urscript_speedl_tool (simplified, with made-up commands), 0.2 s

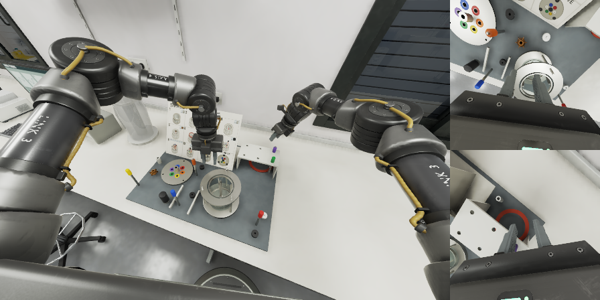R 260 517 594, -19 94 29, 84 0 54, 34. L -63 472 397, 0 100 -6, 99 -1 -10, 34. Base. Camera 681, 0 72 70, 100 0 0

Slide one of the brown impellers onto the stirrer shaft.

right: speedl(in_tool([0.000, 0.000, 0.000, 0.00, 0.00, 0.00]), a=5)
right: rq_move(175)
left: speedl(in_tool([0.074, -0.047, 0.105, -0.01, -0.09, -0.68]), a=5)
left: rq_move(176)
set_base([0.000, 0.000, 0.00])
